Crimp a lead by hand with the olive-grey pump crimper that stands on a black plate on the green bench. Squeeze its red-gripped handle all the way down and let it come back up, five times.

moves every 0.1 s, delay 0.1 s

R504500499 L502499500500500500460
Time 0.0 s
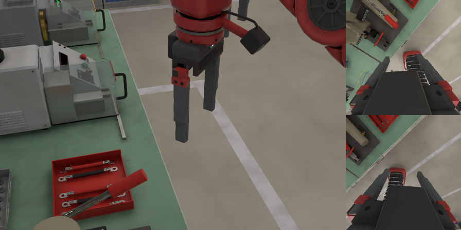C536 R528586441500600500550500587080e574521420 L507596374500600500550500587080e539533336

R504499499 L497503502500498502460
L489510505501494504460
L479519508502490506460e496514510
Re499503500 L471525509502488507460e494518513
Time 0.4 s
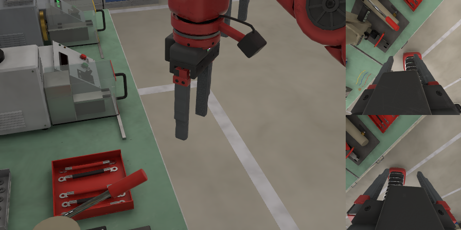C536 R528586441500600500550500587080e574521420 L503599375497600501544501590043e539535338

Re499503500 L466528511503487508466e493522515
L464530509503486509500e491523515
L465532508503486509500e492524514
L467534505503486510500e494530514
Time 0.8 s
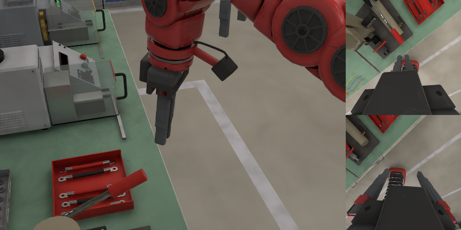C536 R528586441500600500550500587080e573521420 L490610379488599502529501596008e535542343

L474536504503486510500e498534511
L482538504503486510500
L489534503502488509500
L496528501502491506500
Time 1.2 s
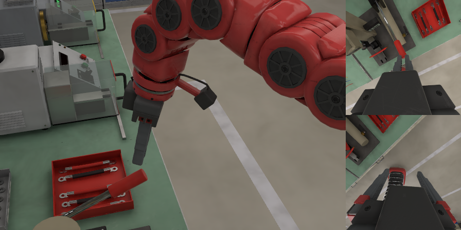C536 R528586441500600500550500587080e574521420 L482623380478597502512501599008e536553346

L500517501501495504500
hold
hold
R504500498
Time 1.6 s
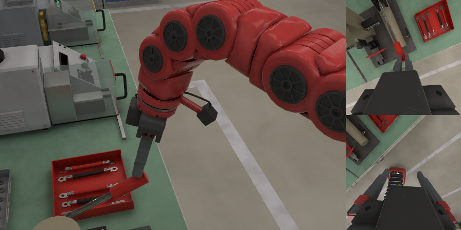C536 R528586441500600500550500587080e574521420 L482628381474597502508500600008e537556346

hold
hold
L503509501
L505524502
L509539503
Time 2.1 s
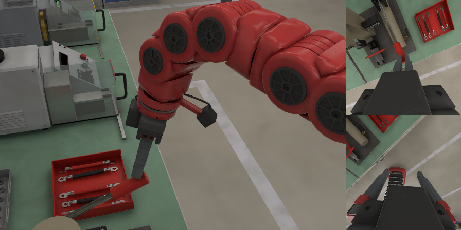C536 R528586441500600500550500587080e574521420 L482631381474597502508500600008e537557346

L513548502
Re501503501 L514551502
L514550502
L511543501
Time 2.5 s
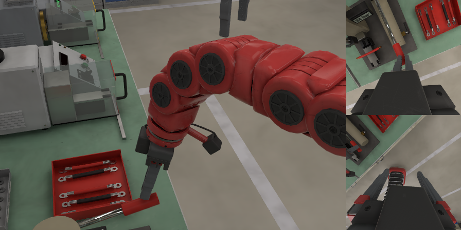C536 R528586441500600500550500587080e574521420 L485648382474596502508500600008e538566348

L508533500
L505521500
L504513500
L503497499
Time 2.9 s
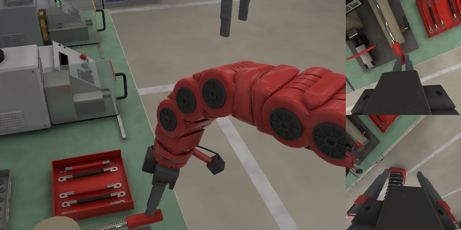C536 R529586441500600500550500587080e574521421 L487656382473596502508500600008e539571349

L500479498
L495459497
L491446496
L486442495
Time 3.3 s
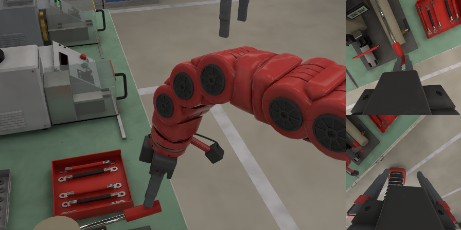C536 R528586441500600500550500587080e574521421 L485644382474597502508500600008e538563347

L483445494
L485456496
L489471497
L500496500
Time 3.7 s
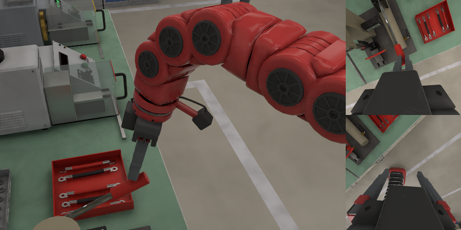C536 R528586441500600500550500587080e574521421 L479628380474597502508500600008e535556346

L510518502
L518537504
L521548504
L519553503
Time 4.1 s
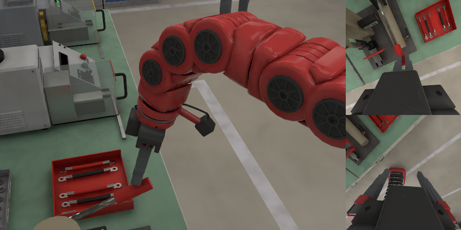C536 R528586441500600500550500587080e574521421 L483638381474597502508501600008e537561347

L516554503
L512548502
L509537500
L506524500
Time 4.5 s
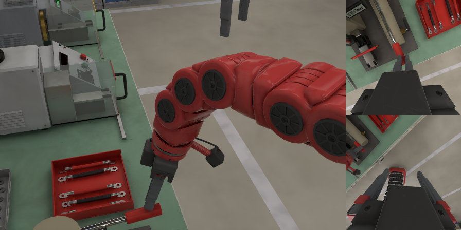C536 R528586441500600500550500587080e574521421 L486654382473596502508501600009e539570349

L505515499
hold
L504510499
hold
hold
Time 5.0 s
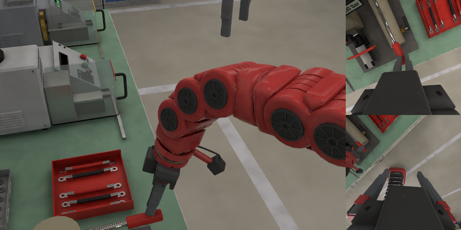C536 R529586441500600500550500587080e574521421 L487656382473596502508501600008e539571349

L502491499
L499471498
L494452497
L489445496
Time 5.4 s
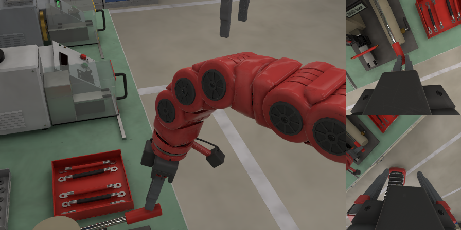C536 R528586441500600500550500587080e574521421 L486647382474597501508501600009e538565348

L484444494
L482449495
L485462496
hold
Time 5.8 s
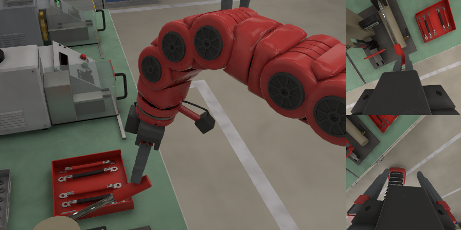C536 R528586441500600500550500587080e574521421 L480629380474597502508500600008e535556347

L504505500
L513525503
L519542504
L520551503
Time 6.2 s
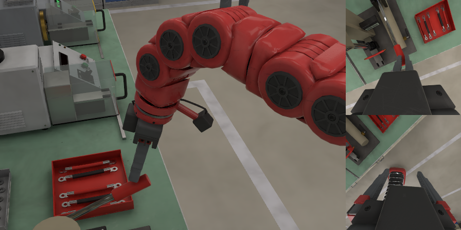C536 R528586441500600500550500587080e574521421 L482635381474597502508500600008e537560347

L519555503
L515553502
L511544501
L508533500
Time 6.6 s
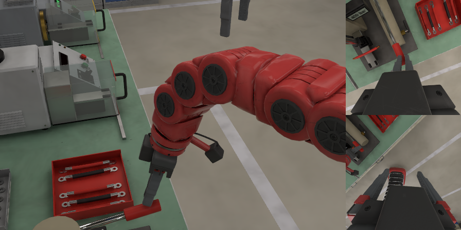C536 R529586441500600500550500587080e574521421 L486652382473596502508501600008e539569348

L506522500
L505511499
L502491498
L499471498
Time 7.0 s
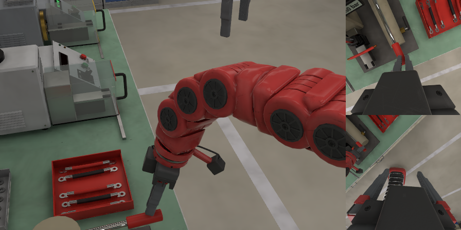C536 R529586441500600500550500587080e574521421 L486654382473596502508501600008e539570349

L495455496
L490448496
L485447494
L483450495
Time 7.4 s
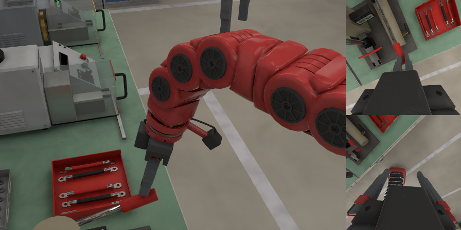C536 R529586441500600500550500587080e574521421 L483636381474597502508501600008e537560347

L485463496
hold
L503505500
L513525503
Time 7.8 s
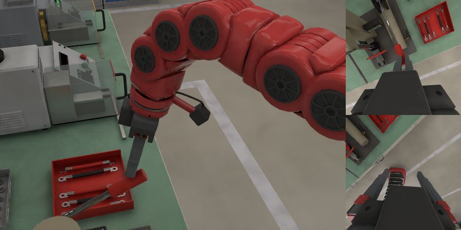C536 R528586441500600500550500587080e574521420 L479628380475597502508500600008e535556347

L519542504
L520551503
L519556503
L516554502
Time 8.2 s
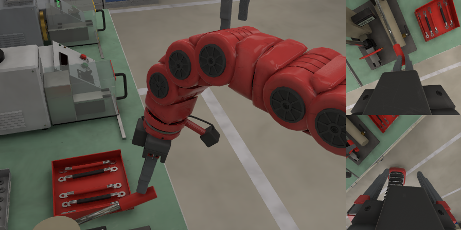C536 R529586441500600500550500587080e574521421 L485644382473596502508500600008e538565347

L512545501
L509535500
L507524500
L505513499
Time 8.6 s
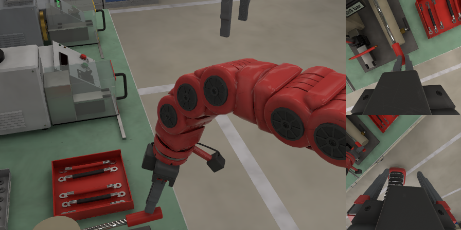C536 R529586441500600500550500587080e574521421 L486655382472596502508501600008e539571349

L503493499
L500473498
L495457497
L490449496
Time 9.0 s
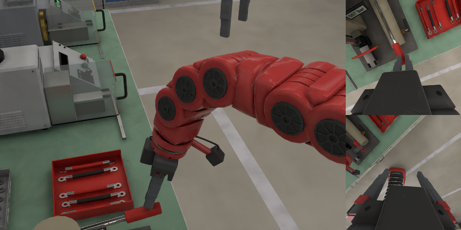C536 R529586441500600500550500587080e574521421 L485646382473596502508501600009e539566348

L486448494
L483451495
L486464496
hold
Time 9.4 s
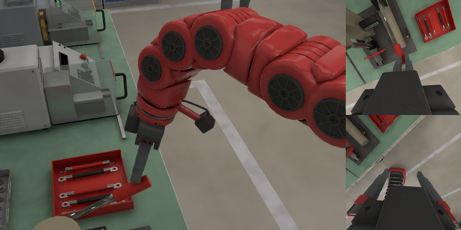C536 R528586441500600500550500587080e574521421 L480629380474597502508500600008e536557347

L504504500
L513525502
L519542503e508522501
L520552504e507525503
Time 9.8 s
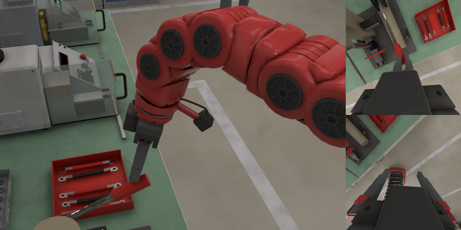C536 R528586441500600500550500587080e574521421 L482634381474596502508500600008e537560347

L518557503
L515555502
L512547501
L509536500
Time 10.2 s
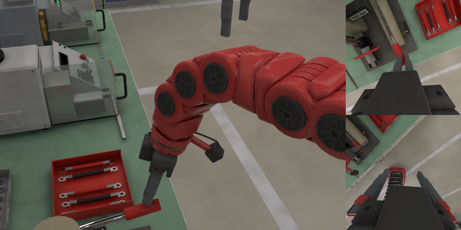C536 R529586441500600500550500587080e574521421 L486652382472596502508500600009e539568349

L507525499
L505515499
L503493498
L499469497
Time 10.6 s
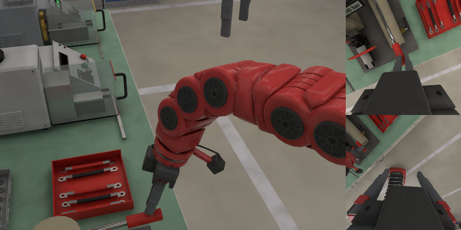C536 R529586441500600500550500587080e574521421 L486654383472596502508501600008e539569349

L494452496
L489445495
L483445494
L481449494
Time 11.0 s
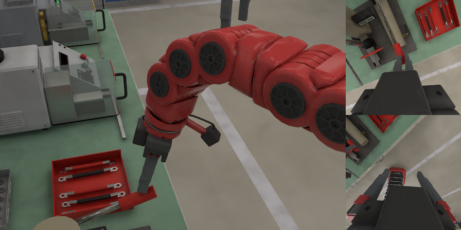C536 R529586441500600500550500587080e574521421 L482634381474597502508501600008e537559347

L485464496
hold
hold
hold
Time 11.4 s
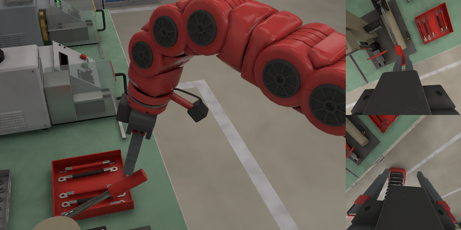C536 R528586441500600500550500587080e574521421 L478626380475597502508500600008e535554347

hold
L501498499
hold
L504491500500500500540
L510476500500500500540
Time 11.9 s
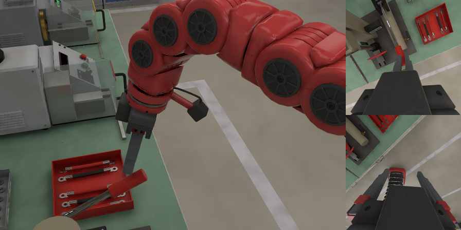C536 R528586441500600500550500587080e574521421 L478625380474597502508500600008e535554347

L515461501500500500540
L520452502500500500540
L520452502500500500540e508475499
L518457502500500500530e505469498
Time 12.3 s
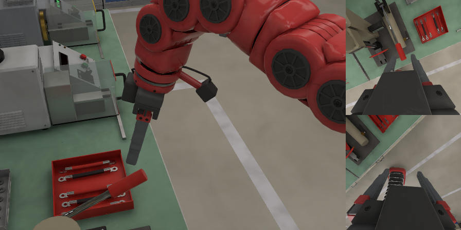C536 R528586441500600500550500587080e574521421 L483612381473596503508500600056e538548345

L514470500e502473499
L508483500e500484502
hold
hold
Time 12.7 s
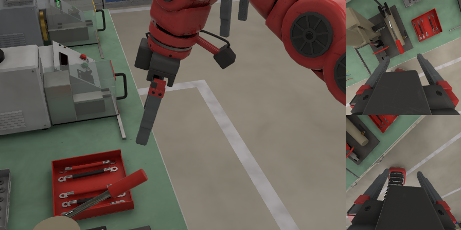C536 R528586441500600500550500587080e574521421 L487602382473596502508500600079e539542344

hold
hold
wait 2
L503498499
L504498499
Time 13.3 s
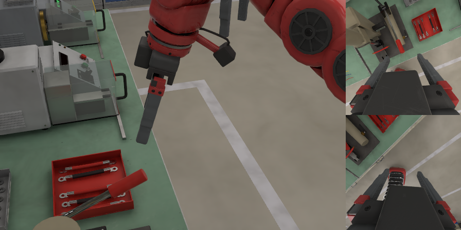C536 R528586441500600500550500587080e574521421 L487602381474596502508500600079e539542344

hold
hold
hold
hold
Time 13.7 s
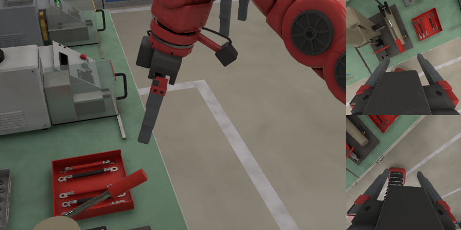C536 R528586441500600500550500587080e574521421 L487602381474596502508500600079e540542344

hold
hold
hold
hold
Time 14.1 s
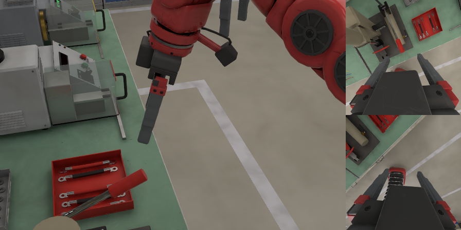C536 R528586441500600500550500587080e574521421 L487602381474596502508500600079e540542344

hold
hold
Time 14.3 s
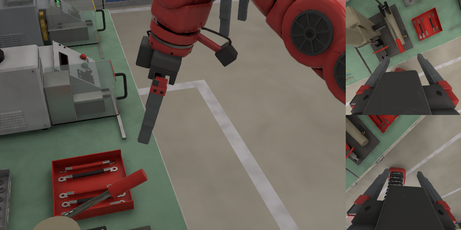C536 R528586441500600500550500587080e574521421 L487602381474596502508500600079e540542344

hold
hold
hold
hold
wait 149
done
